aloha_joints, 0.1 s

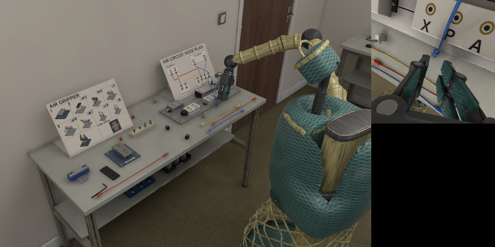R joints 122 26 45 91 -36 -58 18, 784 -62 890, -15 31 -94, 26 -90 -34, 24. Torso joints 527. Base. Camera -736 1149 2029, 70 -43 -57, -52 -85 0
[2.128, 0.454, 0.783, 1.588, -0.630, -1.016, 0.317, 0.21, 0.527, 0.000, 0.000, 0.000]

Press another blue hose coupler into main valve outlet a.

[2.119, 0.449, 0.782, 1.583, -0.628, -1.010, 0.313, 0.21, 0.527, 0.000, 0.000, 0.000]
